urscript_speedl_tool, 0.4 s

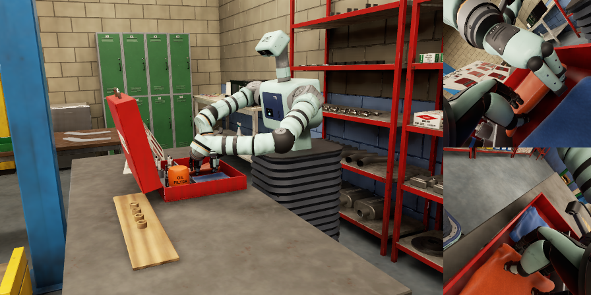R -49 414 1430, -10 96 27, 36 29 -89, 22, tips 13 21 105, 18 55 108, 3 56 107. L -122 417 1402, -11 96 27, 36 29 -89, 21, tips 13 -22 105, 18 -54 106, 3 -56 106. Base. Camera 448, -1 22 97, 100 3 0

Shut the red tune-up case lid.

speedl(in_tool([0.002, 0.018, -0.038, -0.01, 0.00, 0.00]), a=5) # right
rq_move(128) # right
set_thumb([0.000, 0.000, 0.000]) # right
set_index([0.000, 0.000, 0.000]) # right
set_middle([0.000, 0.007, -0.003]) # right
speedl(in_tool([0.001, 0.017, -0.038, -0.01, 0.00, 0.00]), a=5) # left
rq_move(133) # left
set_thumb([0.000, 0.000, 0.000]) # left
set_index([0.000, -0.004, 0.000]) # left
set_middle([-0.001, -0.004, 0.000]) # left
set_base([0.000, 0.000, 0.000])
